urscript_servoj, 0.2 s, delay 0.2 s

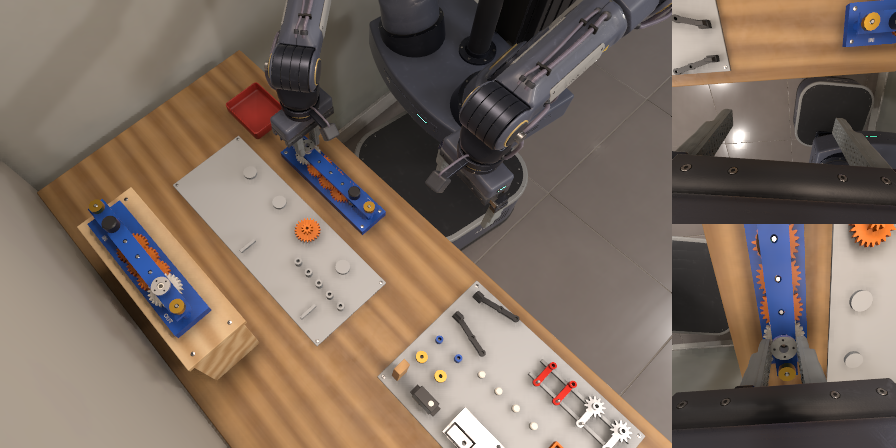R joints -33 48 7 69 -22 77 -53, 486 68 79, 1 0 -100, 99 16 0, 27. L joints 11 -5 1 98 -20 83 -8, 342 355 169, 0 0 -100, 0 -100 0, 110. Torso joints 380. Base. Camera 721 604 990, -19 -36 -91, -84 55 -4
servoj([-0.5747, 0.8365, 0.1288, 1.1989, -0.3835, 1.3508, -0.9278]) # right
rq_move(193) # right
servoj([0.1902, -0.0794, 0.0229, 1.7114, -0.3447, 1.4566, -0.1368]) # left
rq_move(0) # left
set_torso([0.380])
set_base([0.000, 0.000, 0.0000])

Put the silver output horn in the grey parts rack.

servoj([-0.5762, 0.8343, 0.1299, 1.1866, -0.3822, 1.3657, -0.9312]) # right
rq_move(204) # right
set_base([0.000, 0.000, -0.0001])
